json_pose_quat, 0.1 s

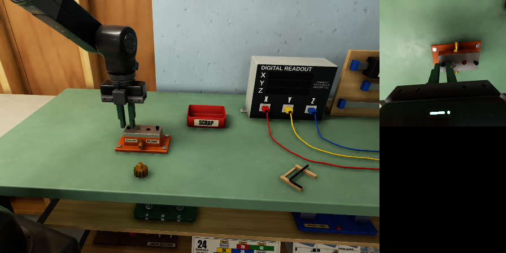R 454 -74 71, 0 0 -100, 30 -95 0, 16. Camera -69 -455 415, 82 30 -49, 35 -94 2
{"arm": {"position": [0.454, -0.074, 0.071], "rotation": [0.000, -0.988, -0.152, 0.001], "gripper": 0.016}}

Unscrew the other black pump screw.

{"arm": {"position": [0.455, -0.075, 0.067]}}
